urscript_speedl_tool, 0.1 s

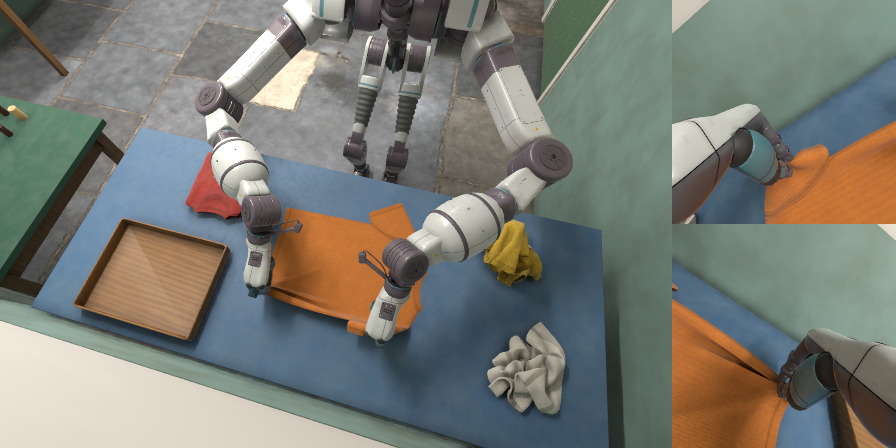R -227 998 237, -3 99 -13, -27 -13 -95, 0, tips 23 53 151, 29 69 154, 6 67 153. L 86 961 100, -3 99 -13, 27 13 95, 0, tips 21 -46 154, 30 -63 155, 6 -60 154. Base. Camera 1053, -2 92 40, 100 2 0

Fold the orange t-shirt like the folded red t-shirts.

speedl(in_tool([-0.001, -0.017, -0.007, -0.14, 0.00, 0.00]), a=5) # right
rq_move(255) # right
set_thumb([0.000, 0.000, 0.000]) # right
set_index([0.000, 0.000, 0.000]) # right
set_middle([0.000, 0.000, 0.000]) # right
speedl(in_tool([0.004, 0.057, -0.024, 0.18, -0.01, 0.00]), a=5) # left
rq_move(254) # left
set_thumb([0.000, 0.000, 0.000]) # left
set_index([0.000, 0.000, 0.000]) # left
set_middle([0.000, 0.000, 0.000]) # left
set_base([0.000, 0.000, 0.00])
